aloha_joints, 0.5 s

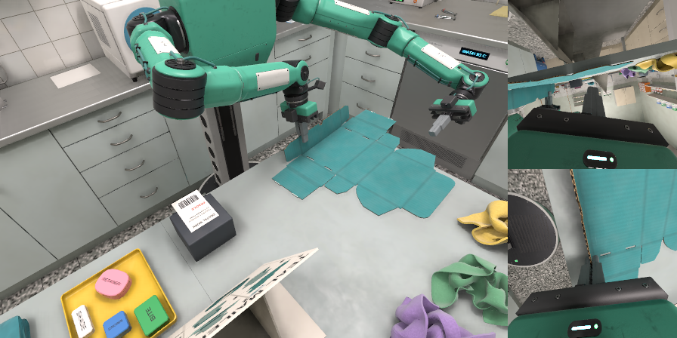R joints 93 12 -108 118 -109 76 11, 441 35 54, 23 2 -97, 96 14 23, 3. L joints 55 53 -64 60 -34 75 -122, 675 355 53, 11 -93 -35, 93 -2 37, 0. Torso joints 652. Camera 997 -460 625, -64 35 -68, 55 83 -10
[0.967, 0.918, -1.120, 1.051, -0.600, 1.307, -2.121, 0.00, 1.625, 0.217, -1.888, 2.054, -1.909, 1.324, 0.196, 0.02, 0.652]

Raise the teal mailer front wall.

[0.882, 0.811, -1.078, 0.856, -0.439, 1.355, -2.021, 0.00, 1.626, 0.215, -1.887, 2.053, -1.906, 1.326, 0.195, 0.00, 0.652]
